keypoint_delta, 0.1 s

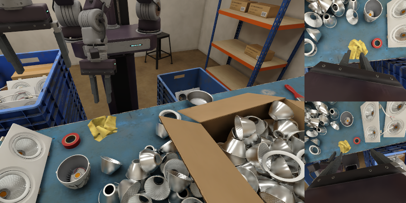R -301 200 413, 0 100 0, -96 0 -29, 110. L -187 369 475, -1 96 -29, -100 0 1, 34. Camera 512, -1 63 78, 100 1 0

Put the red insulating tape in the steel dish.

R500500500 L460533486495494485495495480
